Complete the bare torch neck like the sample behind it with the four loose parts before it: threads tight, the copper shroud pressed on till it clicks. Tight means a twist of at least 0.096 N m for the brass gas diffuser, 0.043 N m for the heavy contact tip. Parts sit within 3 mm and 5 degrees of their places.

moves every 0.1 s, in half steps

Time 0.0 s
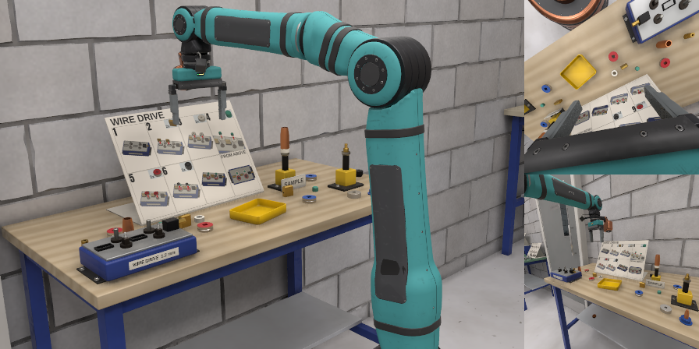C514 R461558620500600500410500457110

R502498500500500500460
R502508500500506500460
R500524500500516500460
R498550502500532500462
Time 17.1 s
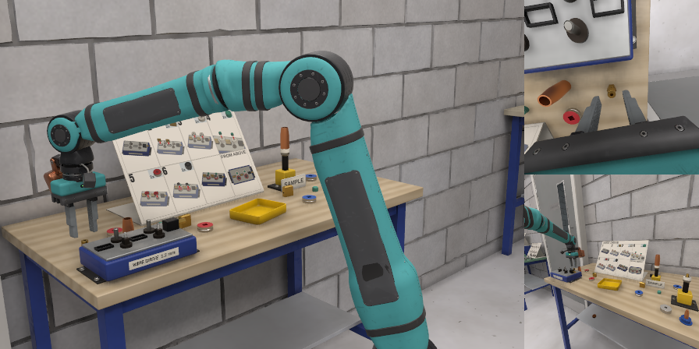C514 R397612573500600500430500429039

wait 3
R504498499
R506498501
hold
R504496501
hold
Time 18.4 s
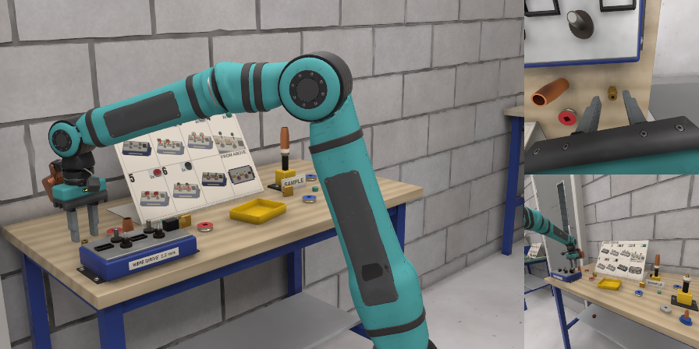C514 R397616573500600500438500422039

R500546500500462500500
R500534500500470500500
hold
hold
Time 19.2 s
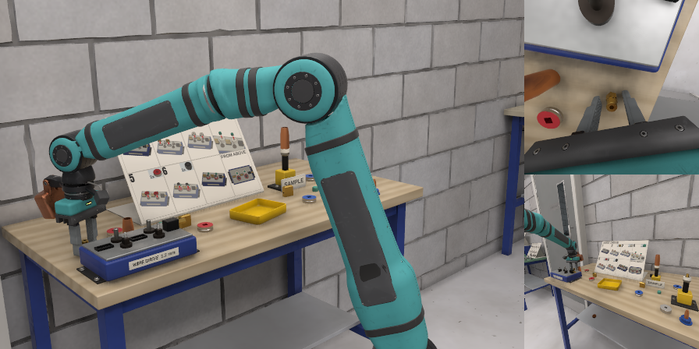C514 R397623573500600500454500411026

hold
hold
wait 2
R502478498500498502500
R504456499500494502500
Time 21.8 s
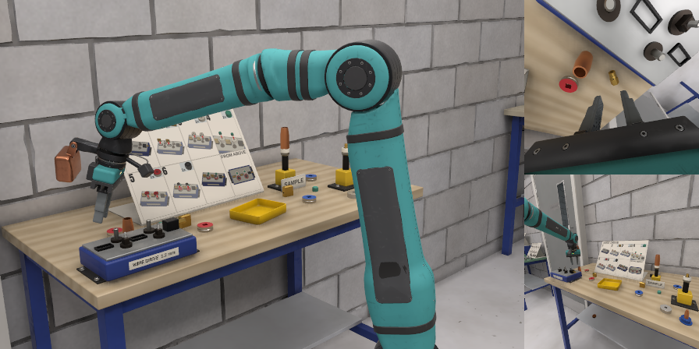C514 R405606577470595499501499400032

R485548482
R495534491
R499520496
R502510498
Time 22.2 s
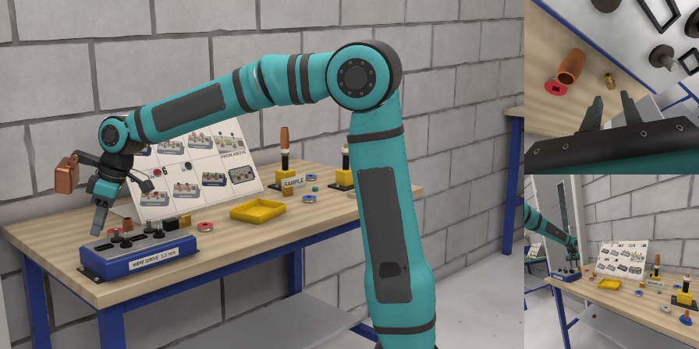C514 R403612575466594498504500400032

hold
hold
hold
R502512498500502500500
R502528498
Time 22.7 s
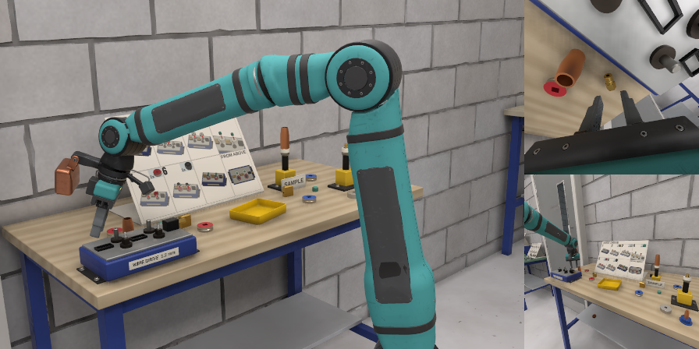C514 R403613575466594498504500400032

R501544496
R502548498
R502542498
R502530500
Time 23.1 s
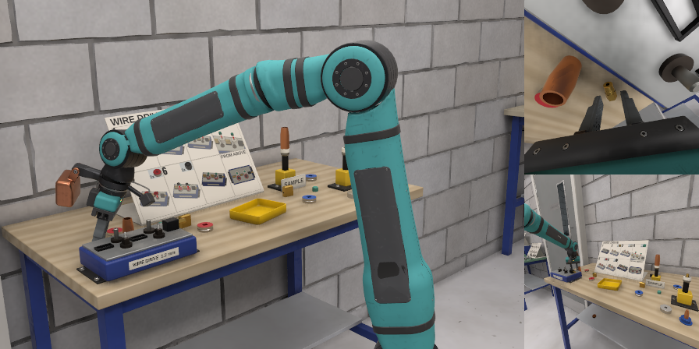C514 R403620575466594498503500400032

R502518500
hold
hold
hold
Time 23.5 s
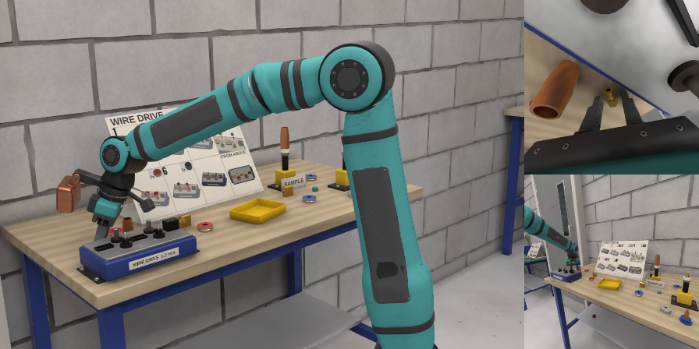C514 R403623575466594498503500400032

R504496499500500500468
hold
hold
hold
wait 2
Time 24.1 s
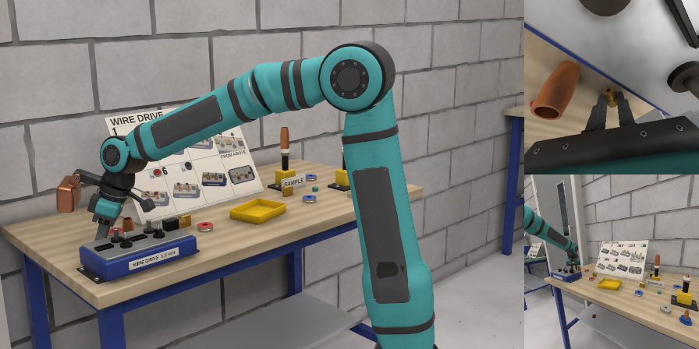C514 R403623575466594498503499400019

R502478500504498497500
R504456499509496495500
R504422501515494490500
R511394506518490485500
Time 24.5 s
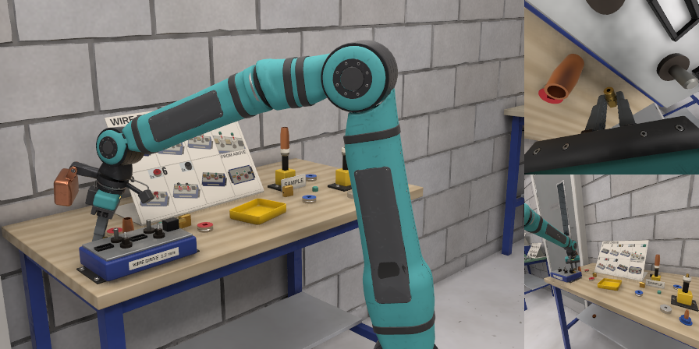C514 R403616575469595502506504400019

R527380520522488482500
R550380537523486480500
R580404558525486478500
R605430577525486476500
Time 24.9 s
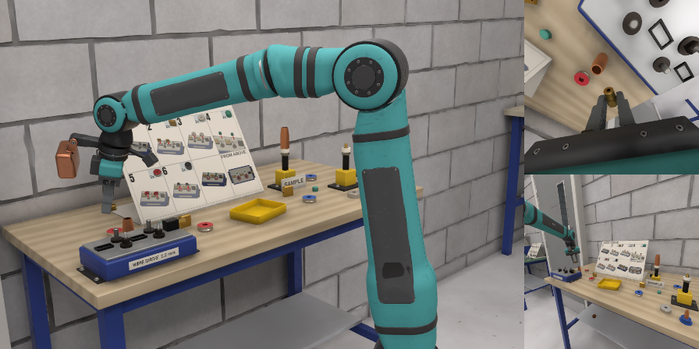C514 R411599581479597512514515402019

R621458588524486474500
R628474595524486474500
R632482597524486472500
R632486597524484472500
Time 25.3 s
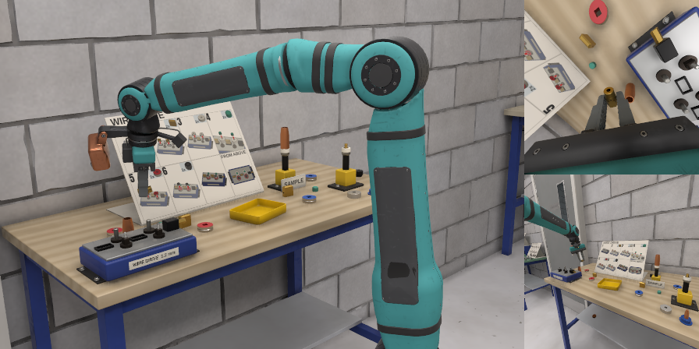C514 R430595596491597523524524406019

R632486597524484472500
R632486597524484472500
R634484597524486470500
R634484597522486470500
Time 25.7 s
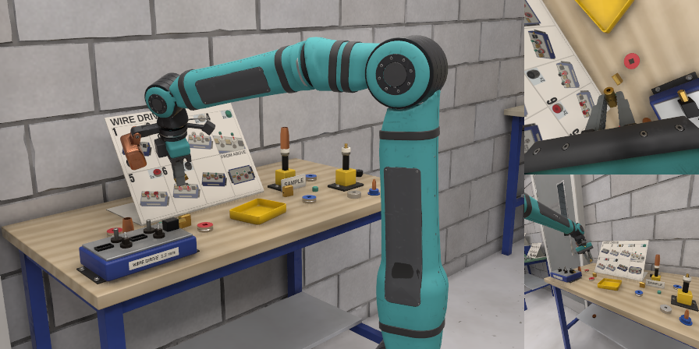C514 R450593611502594534536531412019

R632484597522486470500
R632484597520486471500
R632484595519486469500
R632484595519488469500
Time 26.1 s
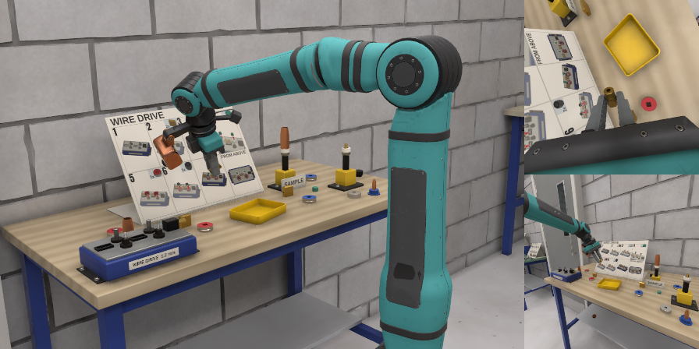C514 R470591626514589544548533419019

R632484595519488469500
R632482595519488469500
R632484595519488467500
R630482595519488467500
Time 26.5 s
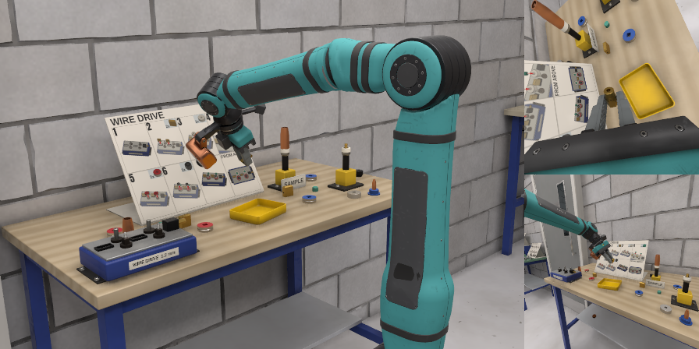C514 R490588641525581554558532425019

R630482595517488465500
R630482595517488465500
R630482595515488465500
R630482593515490465500
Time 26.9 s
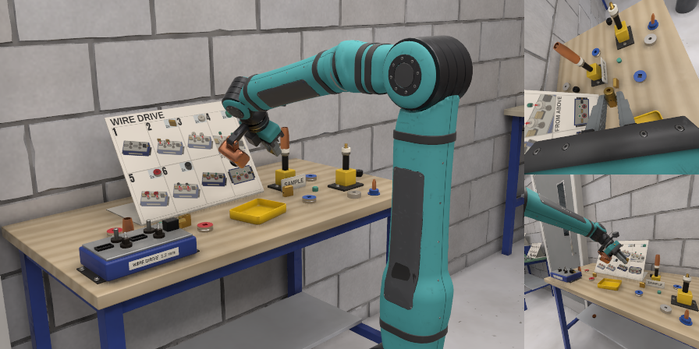C514 R510585656535570562568526432019

R632482593515490465500
R630482593515490465500
R630482593515492465500
R630482593515492465500
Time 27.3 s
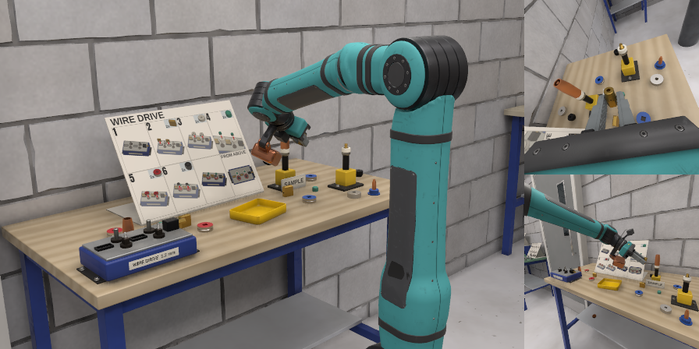C514 R530583671543558569576518437019

R630482593515492465500
R628482592515492463500
R625482588513494466500
R618484583513496466500
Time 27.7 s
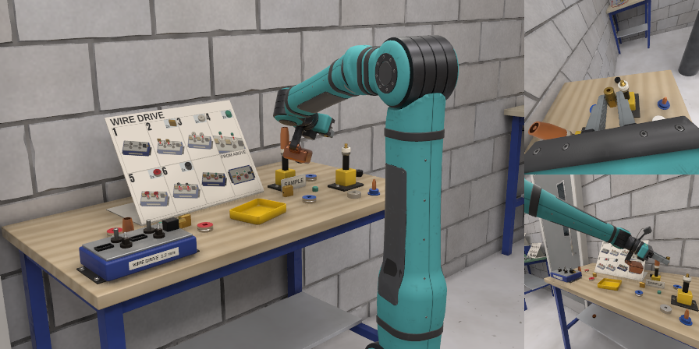C514 R550580685550544574580508441019

R602494573510496472500
R582506560508498476500
R554520538
R532532521
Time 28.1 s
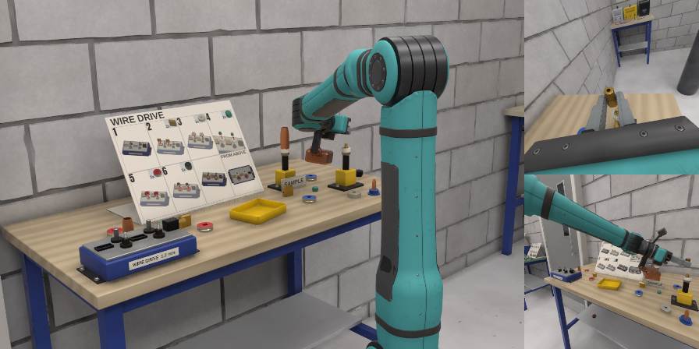C514 R562581695554535577582501442019

R513530506
R504524499
hold
R500506498
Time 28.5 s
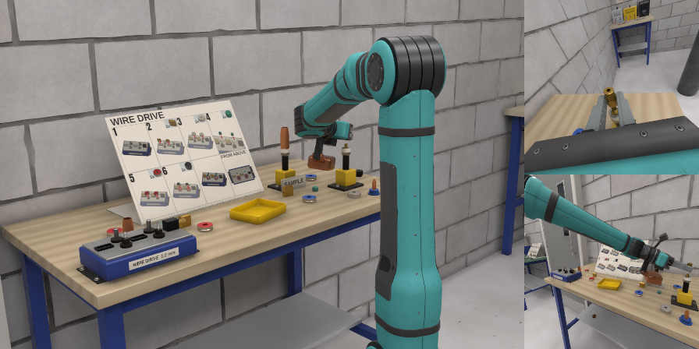C514 R563585695554535577582500442019

hold
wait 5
R497498496
hold
hold
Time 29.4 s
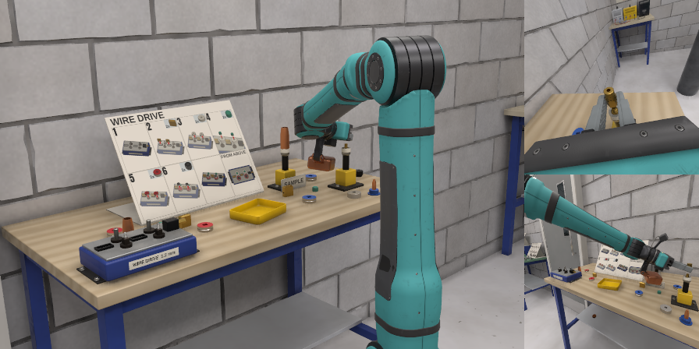C514 R563585695554535577582500442019

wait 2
R500498498
R500500498
R500504498
R499504496
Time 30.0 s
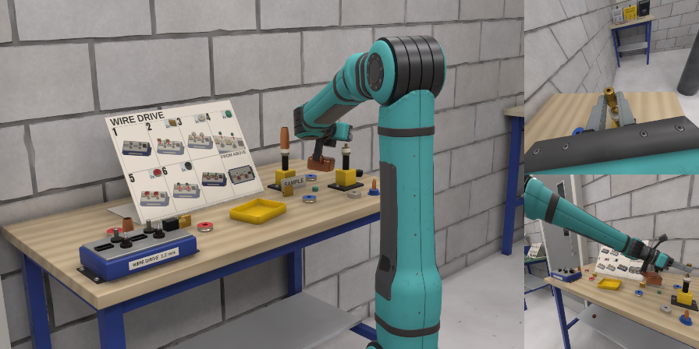C514 R563586695554535577582500442019

R499506496
R499508496
R500510498
R500510498
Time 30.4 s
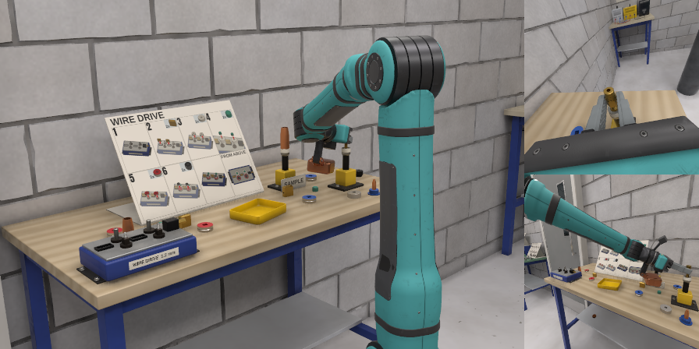C514 R563588695554535577582500442019

R500510498
R500510498
R500510498
R500510498
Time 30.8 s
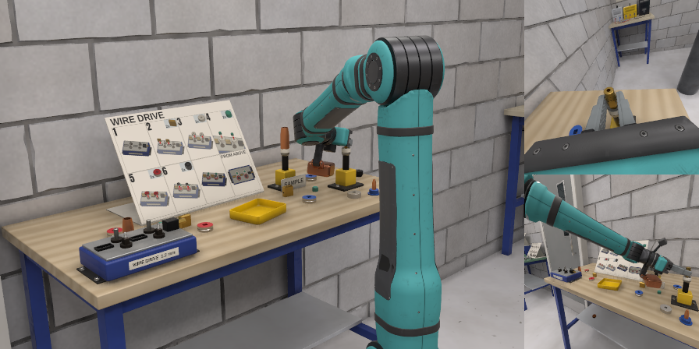C514 R563590695554535577582500442019

R500508498
hold
R500498498500500500500
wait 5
R499498496500500500515
hold
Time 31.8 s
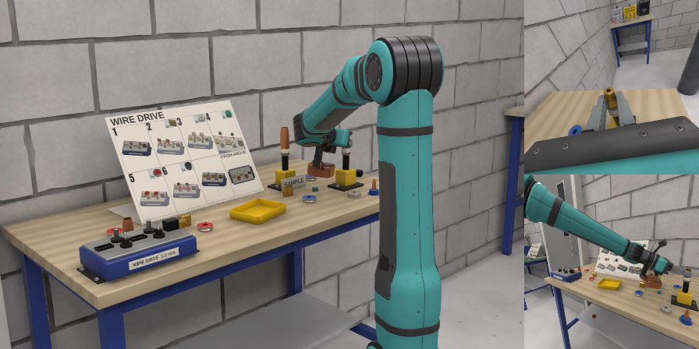C514 R563590695554534577582500442025

hold
R500496498
hold
R502498500489500508500
R502502500471500521500
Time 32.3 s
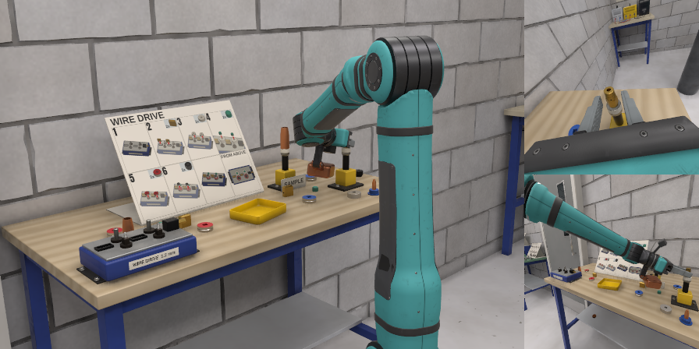C514 R563590695554535576582500442034

R504504499454500531500
R502504500443500539500
R500504500440498544500
R496504501438498546500
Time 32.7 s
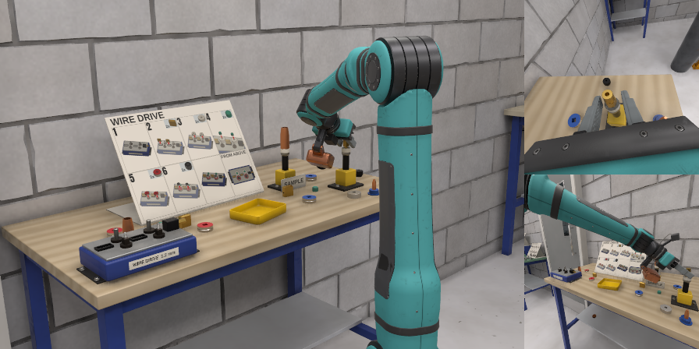C514 R564591695546563563581499442034

R496502499431500551500
R495502497422500557500
R493498495414498562500
R491496493411498564500
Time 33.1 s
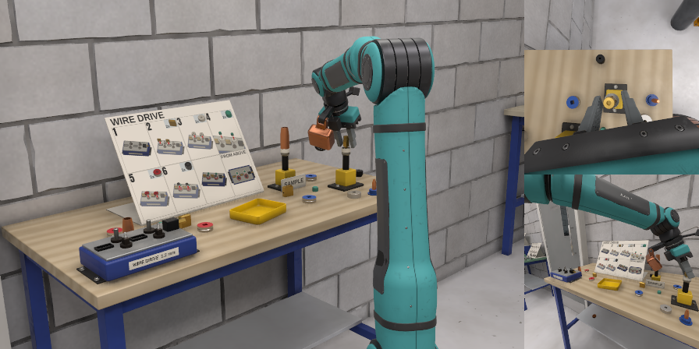C514 R564592695523592532581499442034

R493492493425480550500
R495494495448452530500
R497494494474434514500
R499496492490430504466
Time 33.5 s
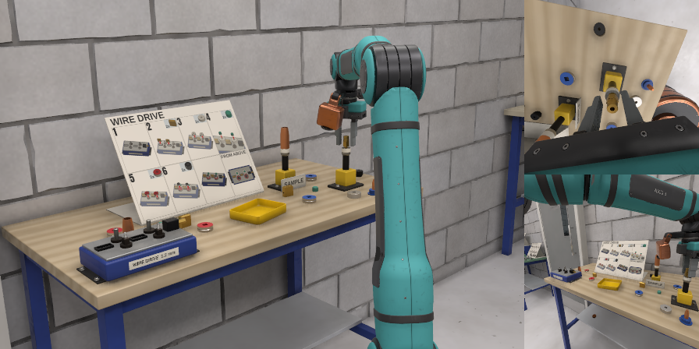C514 R562592695500600501591500458034

R499496496498446500500
hold
hold
hold
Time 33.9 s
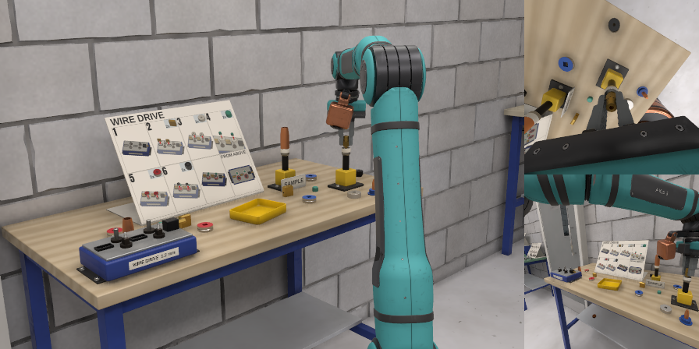C514 R563591694500600500598500481017

hold
R500498498500504500500
R500498498500524500500
R500498498500550500500
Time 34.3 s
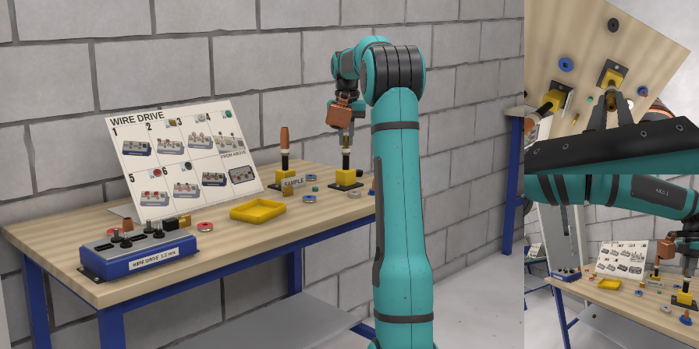C514 R563591694500600500597500476017

R500498498500586500500
R500498498500614500500
R500498498500632500500
R500498498500640500500
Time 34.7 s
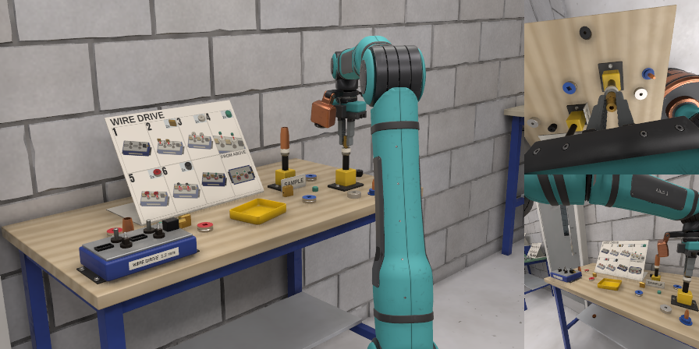C514 R563591694500600500567500426017

R500498498500644500500
R500498498500644500500
R500498498500644500500
R500498498500644500500
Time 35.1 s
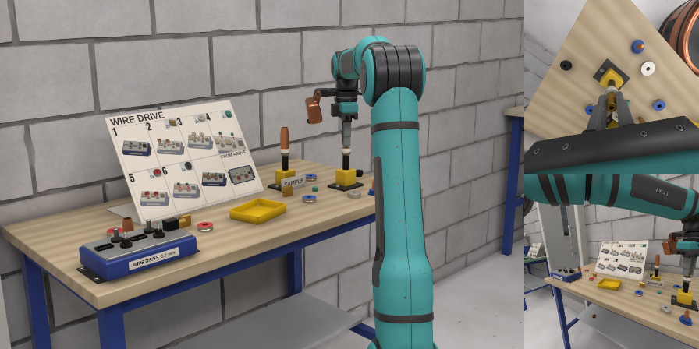C514 R563591694500600500495500400017

R500498498500644500500
R500498498500644498500
R500498498500644498500
R500498498500644498500
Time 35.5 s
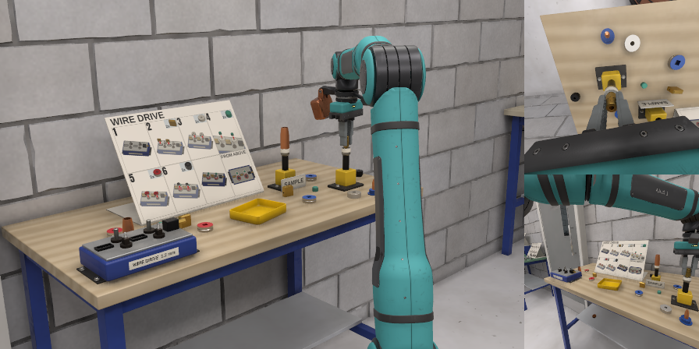C514 R563591694500600500426500433017

R500498498500646500500
R500498498500646500500
R500498498500646500500
R500498498500644500500
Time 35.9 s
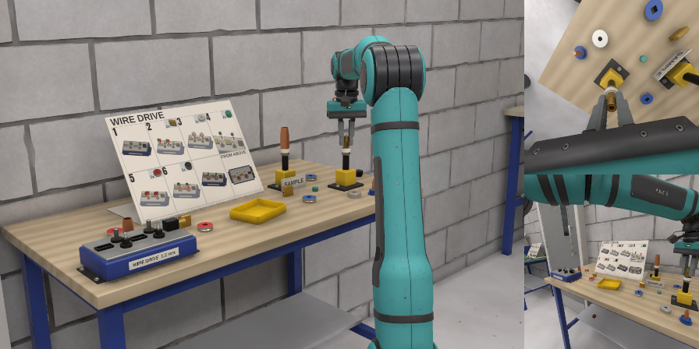C514 R563591694500600500400500505017

R500498498500644500500
R500498498500644500500
R500498498500644500500
R500498498500644500500
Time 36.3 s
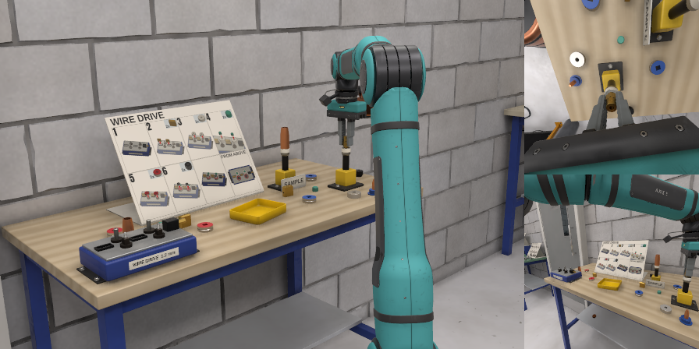C514 R563592694500600500433500574017

R500498498500644500500
R500498498500644500500
R500498498500644500500
R500498498500646500500
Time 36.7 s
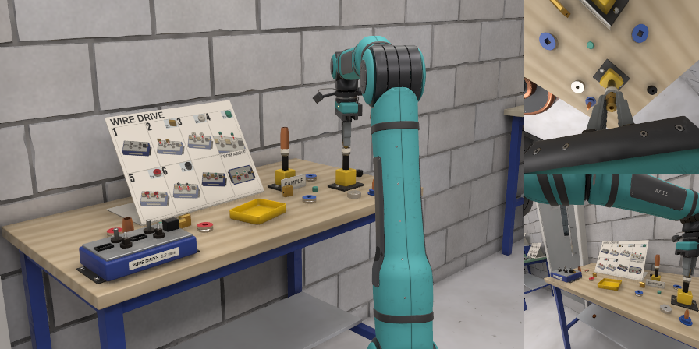C514 R563592694500600500505500600017

R500498498500646500500
R500498498500646500500
R500498498500644500500
R500498498500640500500
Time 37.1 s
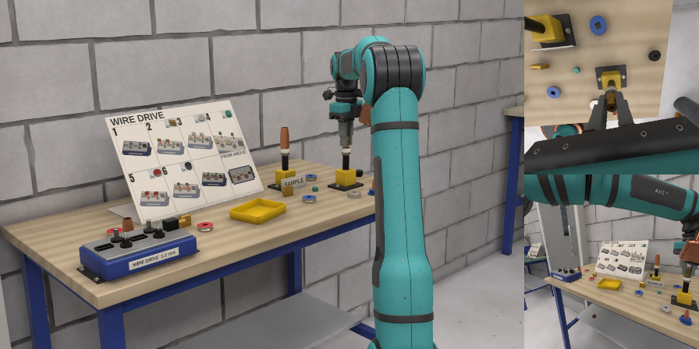C514 R563592694500600500574500567017

R500498498500618500500
R500498498500590500511
R500498498500554500500
hold
